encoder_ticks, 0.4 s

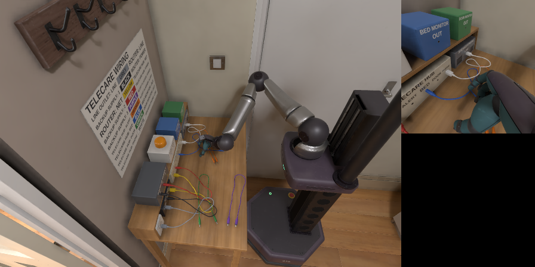R joints 52 81 68 117 45 -86 -17, 559 -71 891, 50 10 -86, 20 -98 0, 45, tips 15 6 125, 15 90 126, 6 43 74, -10 40 66, -22 39 60. Torso joints 731. Base. Camera 394 685 1845, 14 -67 -73, -99 -13 -6
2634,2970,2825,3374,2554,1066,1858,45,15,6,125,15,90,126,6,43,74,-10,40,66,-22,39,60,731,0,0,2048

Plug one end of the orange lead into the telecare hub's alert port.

2871,2869,2776,3461,2429,1554,1547,20,15,24,125,15,71,126,7,43,74,-10,41,66,-21,39,60,732,0,0,2048
